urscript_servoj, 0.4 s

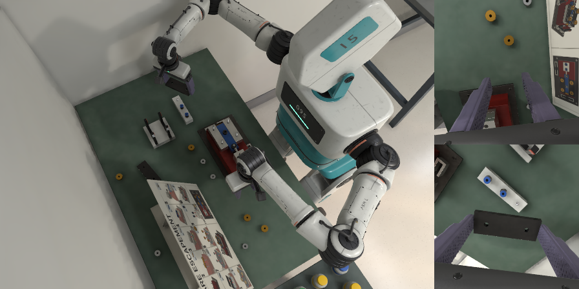R joints 103 74 -93 107 96 -107 2, 380 -409 973, -13 -9 -99, 53 -85 1, 104. L joints 107 29 -95 111 -74 88 -11, 383 80 981, 0 0 -100, 100 -3 0, 50. Torso joints 338. Base. Camera 633 356 2118, -20 -37 -91, -87 50 -1
servoj([1.7931, 1.2865, -1.6220, 1.8630, 1.6757, -1.8625, 0.0266]) # right
rq_move(47) # right
servoj([1.8740, 0.5057, -1.6545, 1.9404, -1.2998, 1.5348, -0.1838]) # left
rq_move(156) # left
set_torso([0.338])
set_base([0.000, 0.000, 0.0000])

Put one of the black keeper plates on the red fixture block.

servoj([1.8101, 1.2191, -1.5786, 2.0401, 1.8207, -1.8590, 0.5265]) # right
rq_move(67) # right
servoj([1.8480, 0.6630, -1.6762, 1.9230, -1.3473, 1.5599, -0.3546]) # left
rq_move(184) # left
set_torso([0.339])
set_base([0.000, 0.000, 0.0001])
